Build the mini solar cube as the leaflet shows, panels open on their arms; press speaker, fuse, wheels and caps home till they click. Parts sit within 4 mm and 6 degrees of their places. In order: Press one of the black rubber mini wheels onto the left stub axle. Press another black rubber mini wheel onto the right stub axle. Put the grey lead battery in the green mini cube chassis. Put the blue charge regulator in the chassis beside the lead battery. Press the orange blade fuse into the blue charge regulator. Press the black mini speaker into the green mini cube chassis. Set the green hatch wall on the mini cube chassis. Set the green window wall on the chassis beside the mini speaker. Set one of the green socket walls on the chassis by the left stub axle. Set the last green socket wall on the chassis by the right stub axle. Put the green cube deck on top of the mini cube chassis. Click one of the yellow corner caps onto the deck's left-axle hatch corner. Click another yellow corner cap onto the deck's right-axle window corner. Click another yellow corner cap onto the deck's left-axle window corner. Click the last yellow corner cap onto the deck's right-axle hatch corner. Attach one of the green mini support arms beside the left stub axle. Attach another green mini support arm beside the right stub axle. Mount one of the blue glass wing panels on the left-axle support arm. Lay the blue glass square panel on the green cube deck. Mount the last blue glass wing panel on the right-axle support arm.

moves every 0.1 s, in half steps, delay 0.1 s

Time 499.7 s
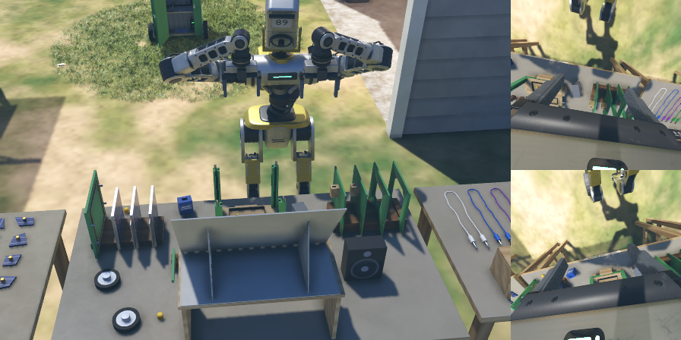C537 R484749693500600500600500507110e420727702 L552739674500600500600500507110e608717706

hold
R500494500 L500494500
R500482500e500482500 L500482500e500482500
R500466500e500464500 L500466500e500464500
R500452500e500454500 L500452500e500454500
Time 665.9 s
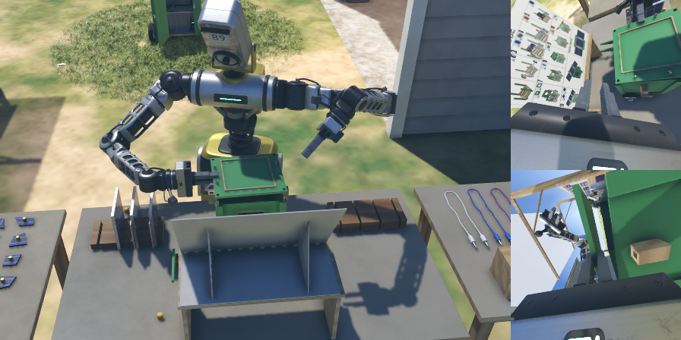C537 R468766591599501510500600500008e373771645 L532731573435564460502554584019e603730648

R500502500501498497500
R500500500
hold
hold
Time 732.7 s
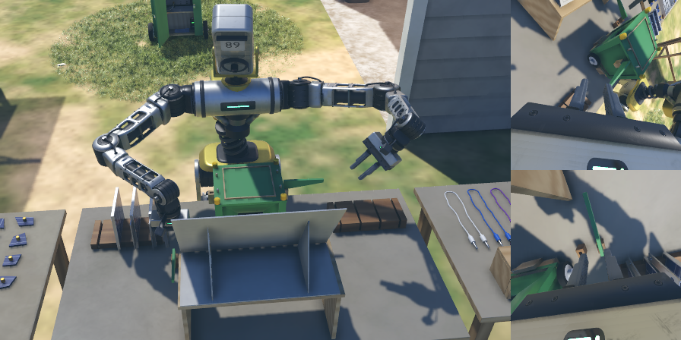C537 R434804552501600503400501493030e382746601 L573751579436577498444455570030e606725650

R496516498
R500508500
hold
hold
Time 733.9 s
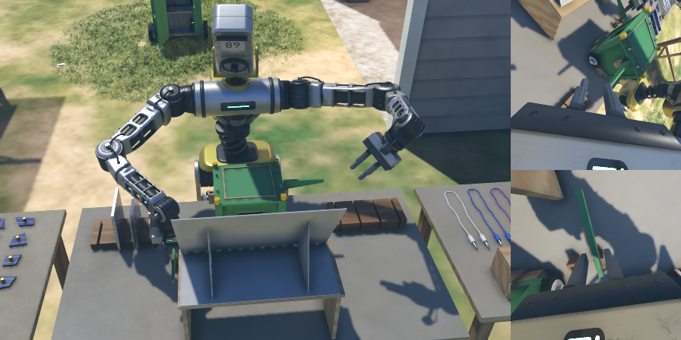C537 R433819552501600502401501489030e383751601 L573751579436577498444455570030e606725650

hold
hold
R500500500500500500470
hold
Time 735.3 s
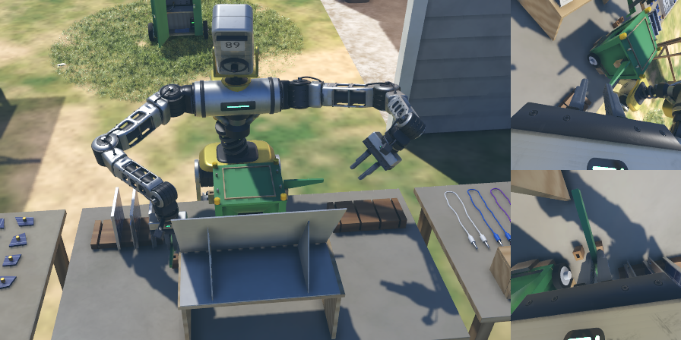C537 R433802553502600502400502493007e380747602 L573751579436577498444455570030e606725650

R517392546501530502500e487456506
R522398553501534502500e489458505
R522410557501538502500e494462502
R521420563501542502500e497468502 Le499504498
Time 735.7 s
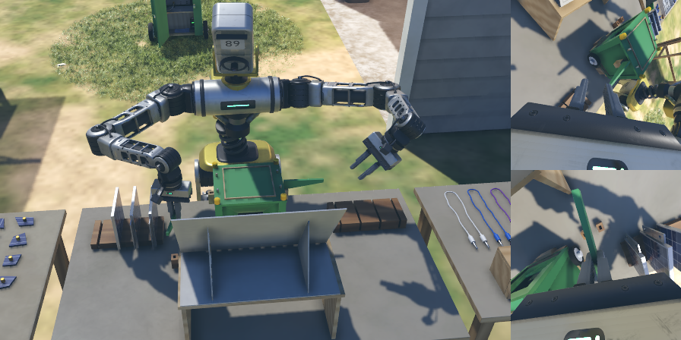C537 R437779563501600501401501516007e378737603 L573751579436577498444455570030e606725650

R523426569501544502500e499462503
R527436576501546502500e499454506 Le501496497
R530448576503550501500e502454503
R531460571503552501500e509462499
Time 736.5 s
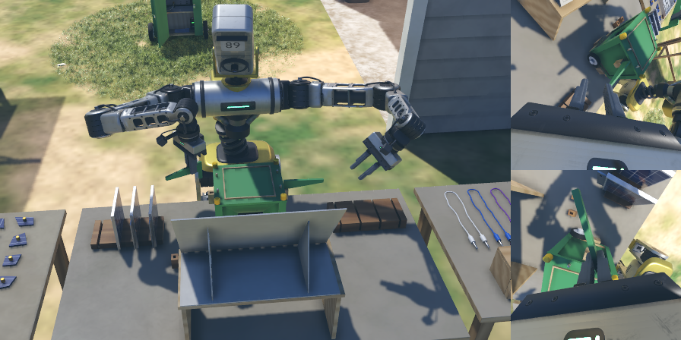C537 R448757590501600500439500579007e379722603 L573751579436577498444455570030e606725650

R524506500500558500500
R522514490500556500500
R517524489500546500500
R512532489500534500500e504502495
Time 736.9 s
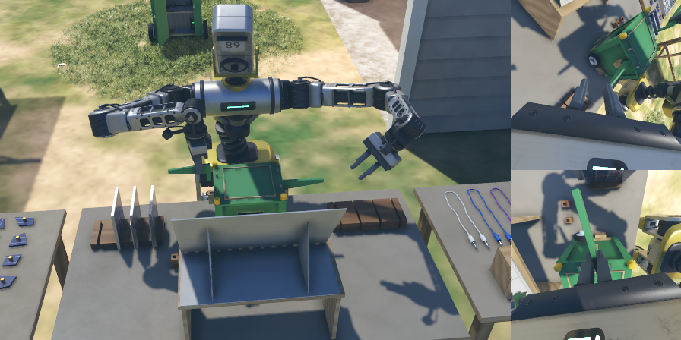C537 R453759590500600500476500597007e383720601 L573751579436577498444455570030e606725650

R507534493500520500500
R503530498500510500500
R502520499
R500508500
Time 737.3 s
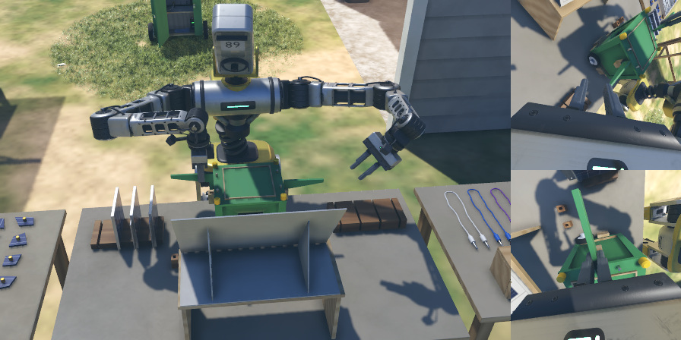C537 R454766589500600500490500599007e384722600 L573751579436577498444455570030e606725650

R500504500
hold
hold
hold
R497502502500502500500
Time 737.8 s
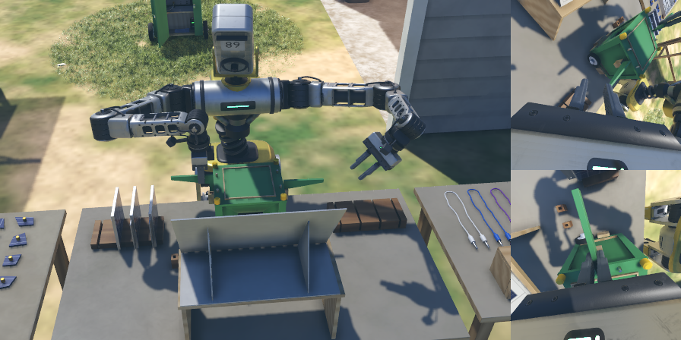C537 R454767589500600500489500599007e384722600 L573751579436577498444455570030e606725650

R497504502
R497506502
R498508501
R498510501
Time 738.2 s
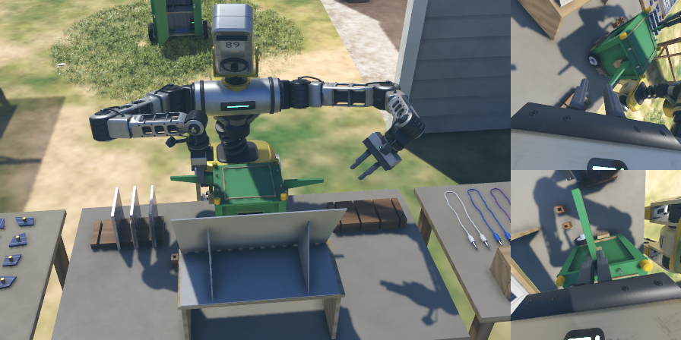C537 R454768590500600500490500600007e383723600 L573751579436577498444455570030e606725650

R498510501
R499510498
R499510498
R500508500
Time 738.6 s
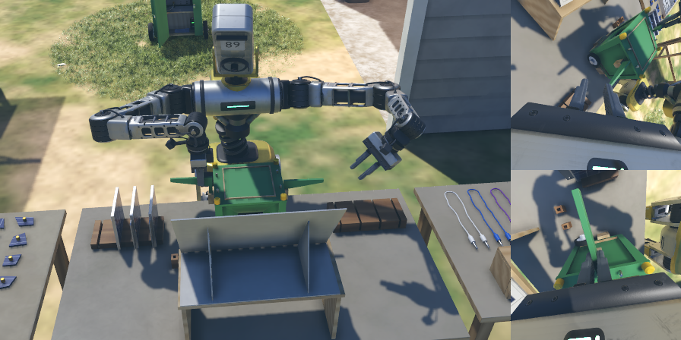C537 R454770589501600500490500600007e383724600 L573751579436577498444455570030e606725650

hold
hold
hold
R498510501
R497522499
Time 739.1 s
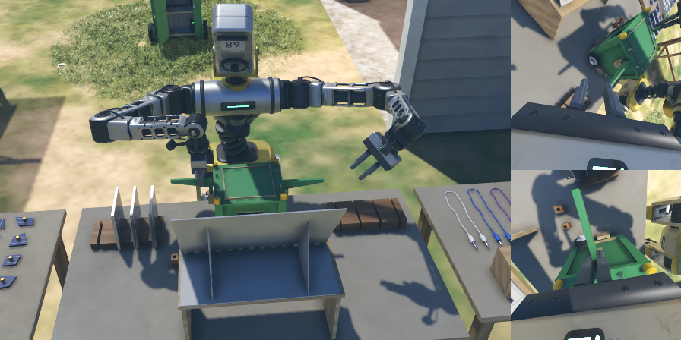C537 R454771589500600500490500600007e383724600 L573751579436577498444455570030e606725650

R497526499
R497524499
R497522499
R499516498
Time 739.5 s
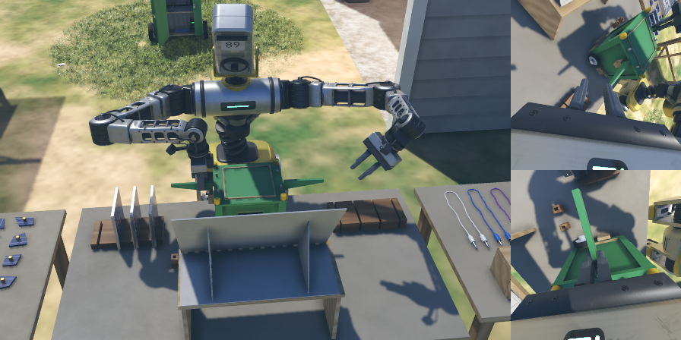C537 R454775590501600500490500600007e382727600 L573751579436577498444455570030e606725650

R499508498
hold
R497502499
hold
R497502499499500503514
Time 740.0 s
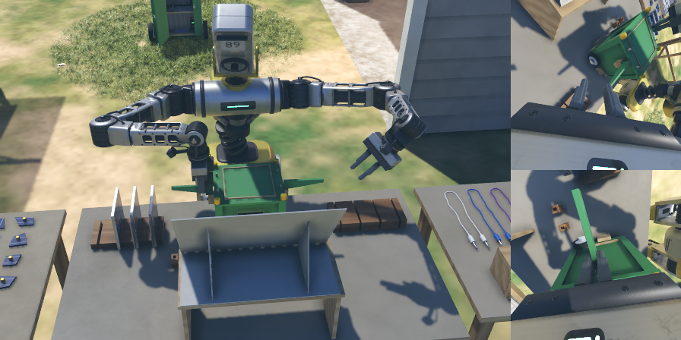C537 R454777589501600500490500600007e382728600 L573751579436577498444455570030e606725650

R497502499499500503513
hold
hold
R502496499 L500498500500498500500
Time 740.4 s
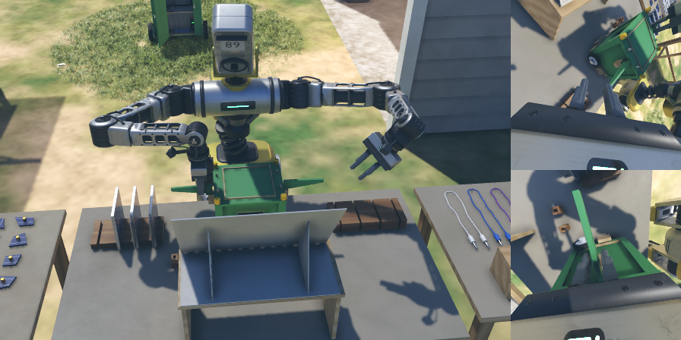C537 R453778589500600500490500600020e382728600 L573751579436577498444455570030e606725650

R502478499 L494488502498492497500
R500456500 L487476502494484492500
R499432503 L482464502488474486500
R499418503 L479458502484468484500
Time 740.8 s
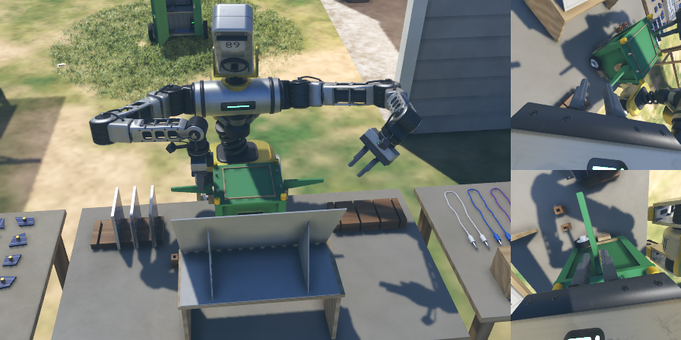C537 R453773589500600500490500600020e383726600 L572749579438579493439458567030e607724653

R500418500e508458504 L479454502482462484500
R499428498500500500510e506462505 L480452499480458482500
R500444500e505472504 L482456498478456481500
R498462501 L484464494476454483500
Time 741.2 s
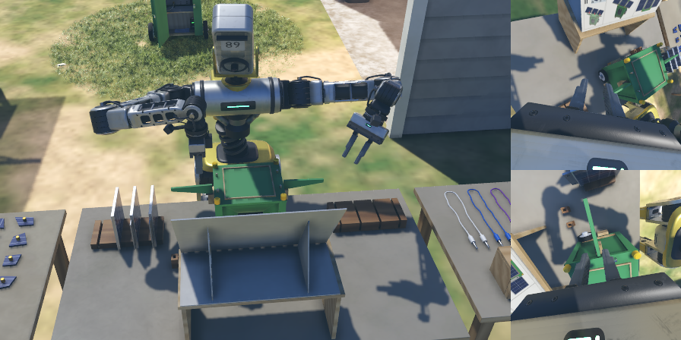C537 R453754589500600500490500600030e384717601 L567738579458583464415478548030e608724661

R500482500 L490474490474454486500
L495484486475458488500
R500500500 L499490488478464489500
L498492494480470492500
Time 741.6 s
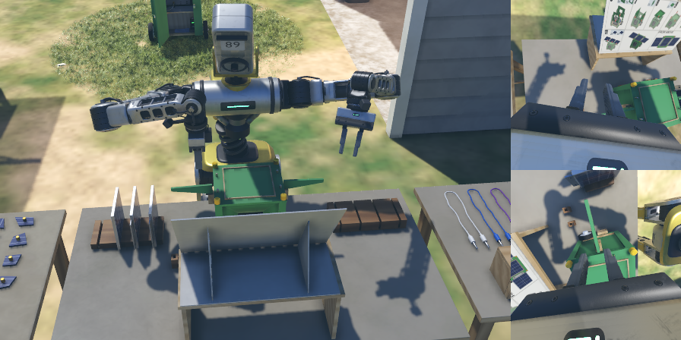C537 R453751589500600500490500600030e385715601 L565733577483577439402495521030e609724665

L497490499485478496500
L496490505491486497500
L498494504
hold
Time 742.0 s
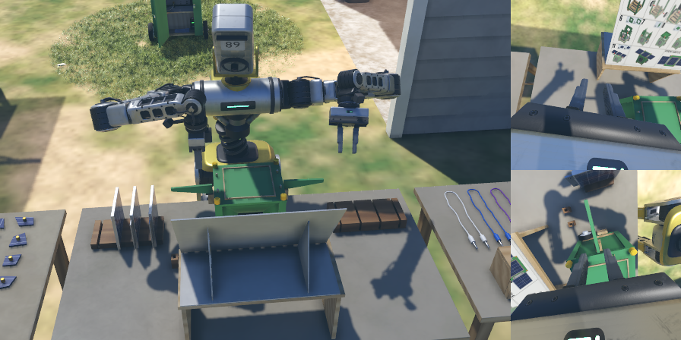C537 R453751590500600500490500600030e385715601 L565731577495571430400500507030e609724666

L500500500500500500500
L500500500
B499500500
B494500504
B484500512
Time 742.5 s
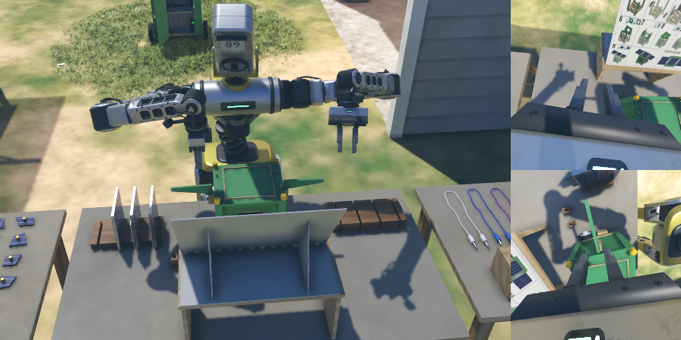C537 R453751590500600500490500600030e385715601 L564731578496571429400500506030e609723666

B472499522
B461499530
R501498504 L502498506 B452499537
B445498543
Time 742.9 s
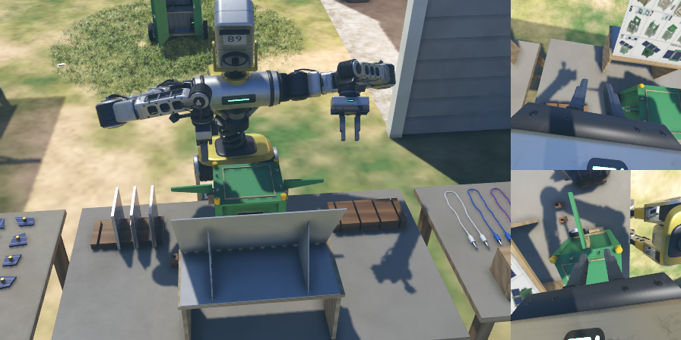C537 R458751601500600500483500599030e388715607 L570731597501571429400500499030e608723684

B439497548
L498498504 B436497550
B435497551
R500500500 B436497550
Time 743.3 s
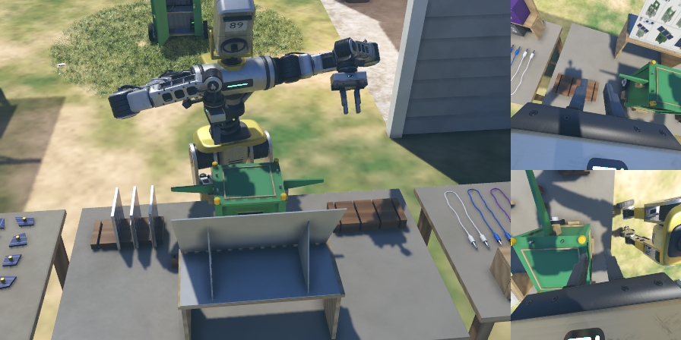C537 R465751626500600500469500595030e395715620 L576730638511571430401500485030e601724728

B438497548
B443497544
B451498539
B460499532
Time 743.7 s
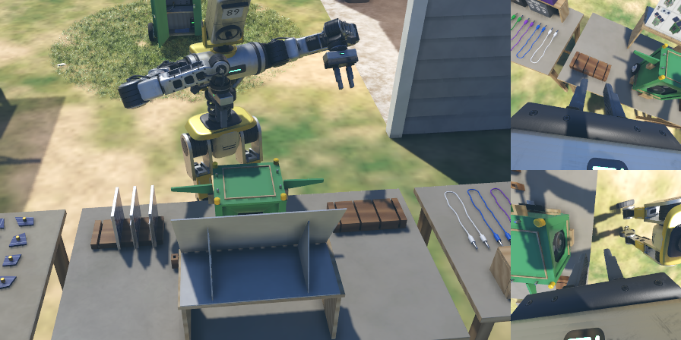C537 R468751650500600499456500590030e399715635 L576730679521571432404500471030e588724772

B469499525
L501502494 B480500516
B492500507
hold
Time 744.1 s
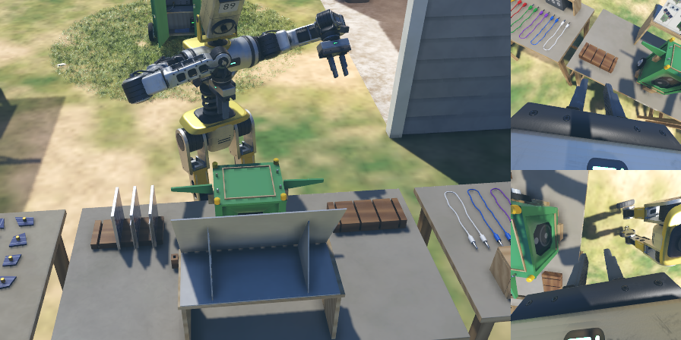C537 R468750661500600499450501587030e401715643 L574730696525570434406500465030e578724794

R501502494
hold
hold
hold
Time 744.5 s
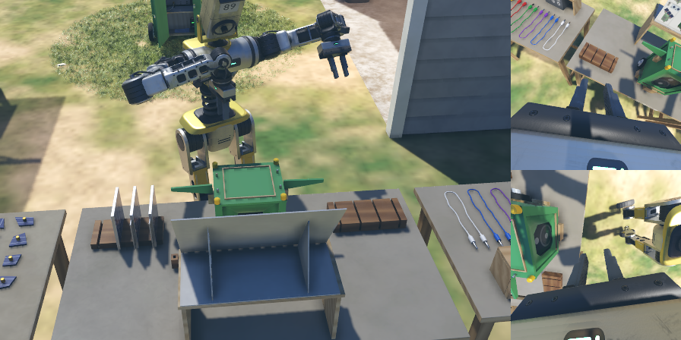C537 R468751660500600500450500587030e401715643 L574730696525571434406500465030e578724794

hold
R490510485500492500500
R475520471500482500500
R463530457500474500500
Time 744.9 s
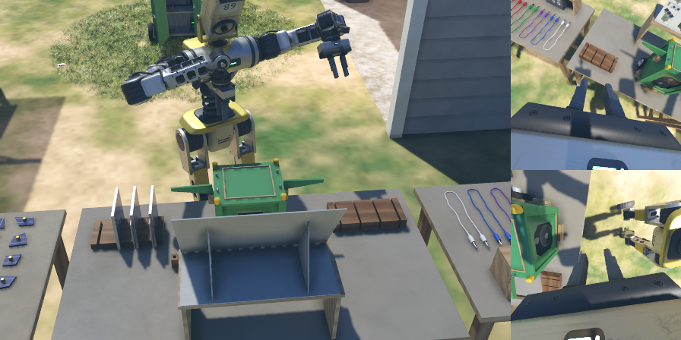C537 R467752659500600500446500584030e400716643 L574731696525571434406500465030e578724794

R455536448500470500500
R447540440500466500500
R440542434500462500500
R434540429500462500500
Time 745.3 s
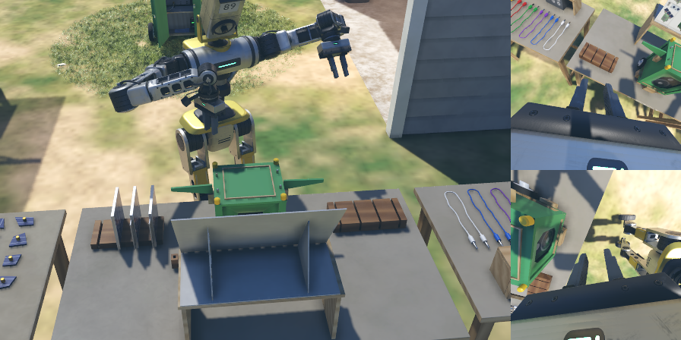C537 R456760647500600500428500569030e389724644 L574730696525571434406500465030e578724794

R429538428500464500500
R425538425500464500500e441518531
R424538424497464499500
R424536424497464499500
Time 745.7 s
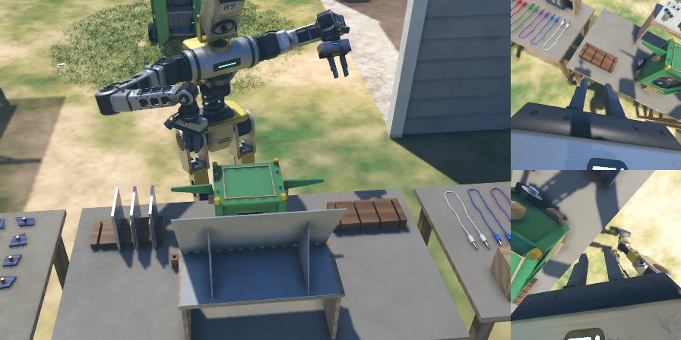C537 R441769630500600501412500547030e375730650 L574731696525571434406500465030e578724794

R423536426500464500500
R426538427500462500500
R429540428497460499500
R435540433497462499500
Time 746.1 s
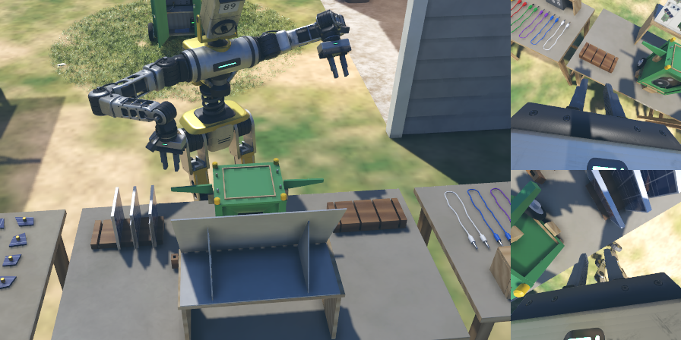C537 R424777614501600501402501521030e367733655 L574730696525571434406500465030e578724794

R442536440498464501500
R455530451500470500500
R464522462500476500500
R478514474498484501500
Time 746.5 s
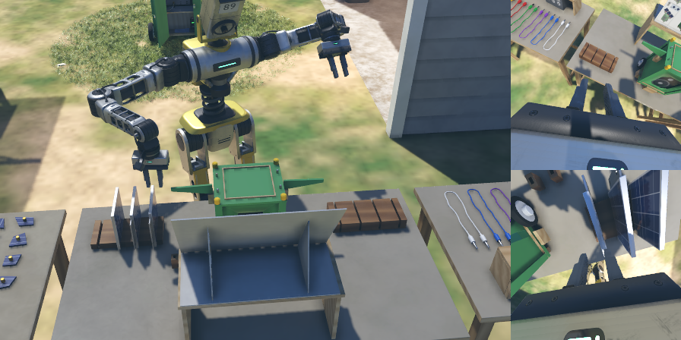C537 R412784602501600501400501497030e365735656 L574730696525571434406500465030e578724794

R487510485498490501500
R494506492
R499502496499498498500
R501500497
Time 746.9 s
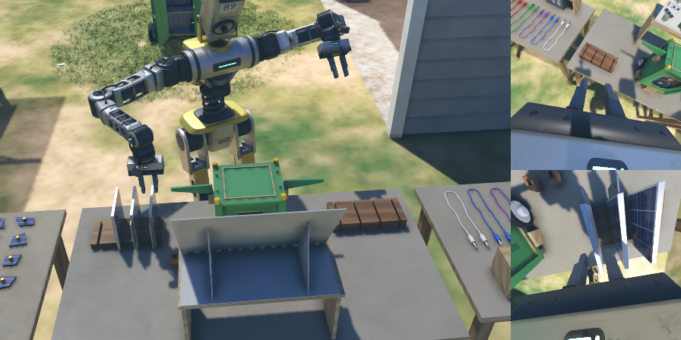C537 R410786599501600501400501491030e366736656 L574730696525571434406500465030e578724794

R500500500
hold
hold
R500520500499498503500
R502542499e502502496
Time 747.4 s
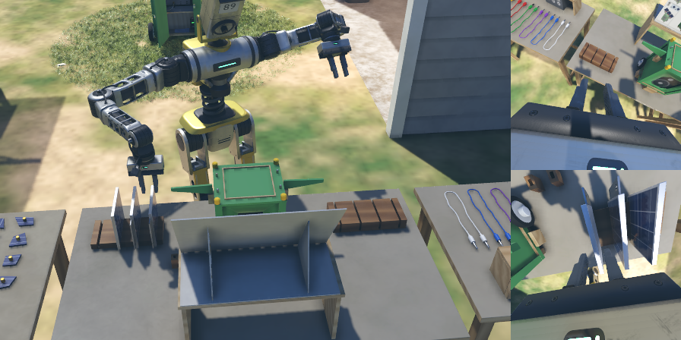C537 R410787599501600500400501490030e365736656 L574730696525571434406500465030e578724794

R502552499
R501548497
R500542500
R501532502
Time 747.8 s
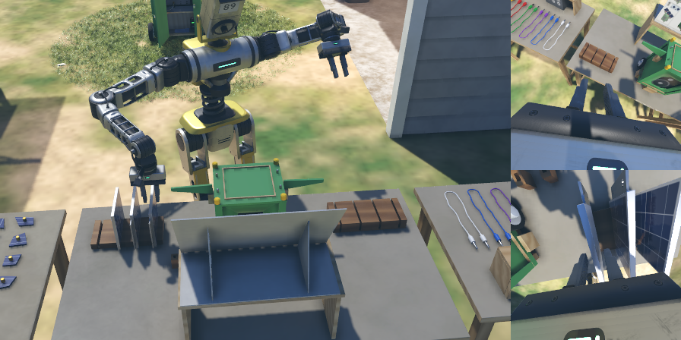C537 R410797599500600500401500489030e366737656 L574730696525571434406500465030e578724794

R501516502
hold
R500500500
R500500500500500500470
hold
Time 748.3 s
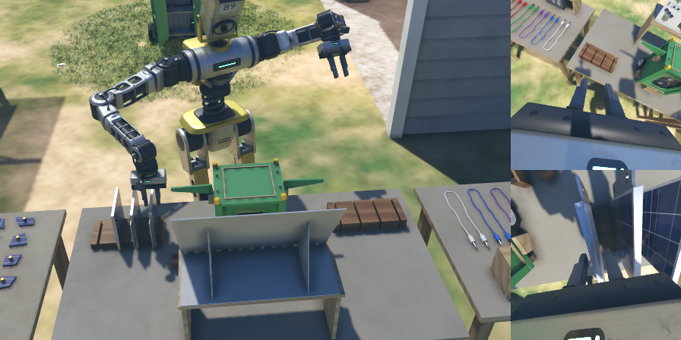C537 R410800599500600500401500489030e366738656 L574730696525571434406500465030e578724794

hold
hold
hold
hold
R499476498
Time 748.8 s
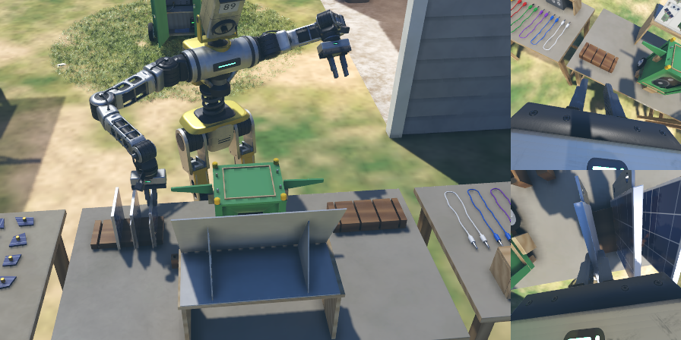C537 R410800599500600500401500489010e366738656 L574730696525571434406500465030e578724794

R499450498
R503424501498502501500
R509410503496504501500
R516394509490510500500
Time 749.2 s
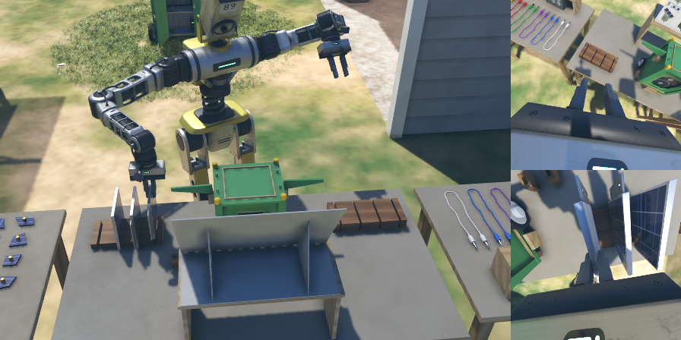C537 R410788599500600499400500490010e366737656 L574730696525571434406500465030e578724794

R522384514484516499500
R527380515481518496500e498470504
R533384514479520495500
R541390511478522493500
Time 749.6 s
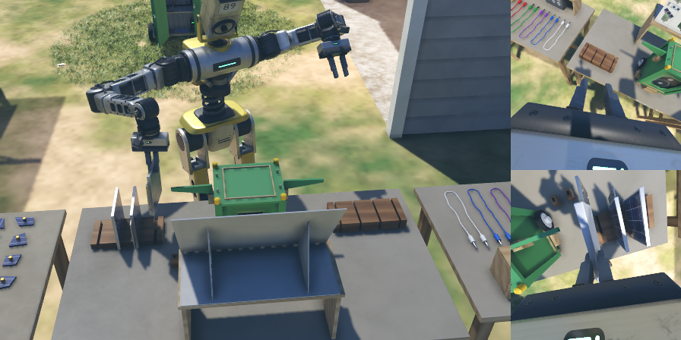C537 R415767601501599489400501500010e365732657 L574730696525571434406500465030e578723794

R546396507476526492500
R556408503470528489500
R568422500468530485500
R577442496467530484500
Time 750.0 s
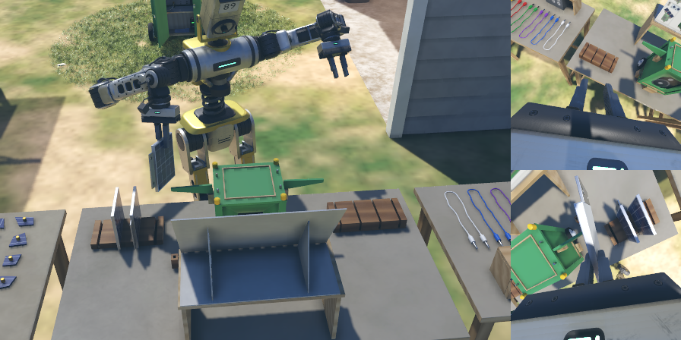C537 R426742603503594467403511521010e369726654 L574730696525571434407500465030e578723794

R585462493466532482500e537482480
R590482487465532478500e541486479
R591496481466530475500e543496478
R590504480466526475500e547500477
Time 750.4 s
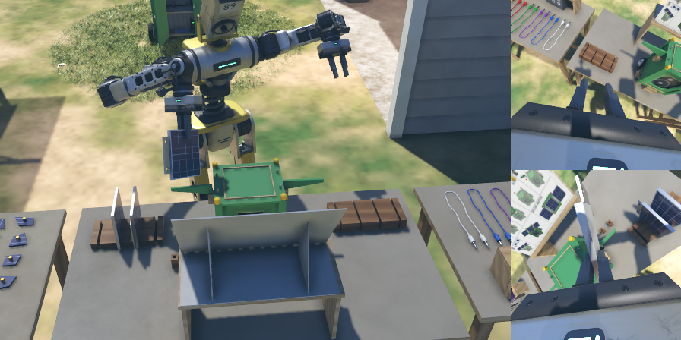C537 R445735601505582443413532538010e378722649 L574731696525571434407500465030e578724794

R589506481466526472500
R591506481467524469500
R591506481467522469500
R592504483467522469500
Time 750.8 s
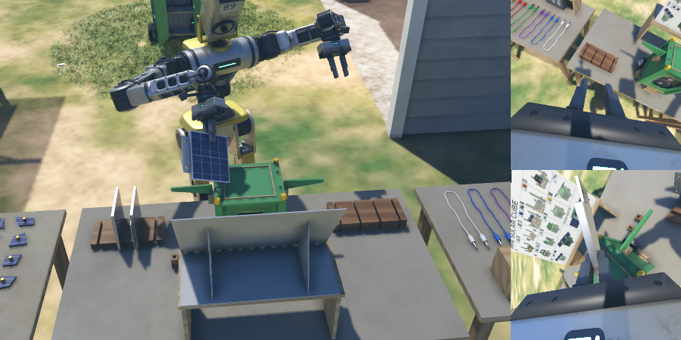C537 R465737597508564423431559541010e390723644 L574730696525571434406500465030e578724794

R592502486467520467500
R593504487466516465500
R593506487466514465500
R598512494469512465500
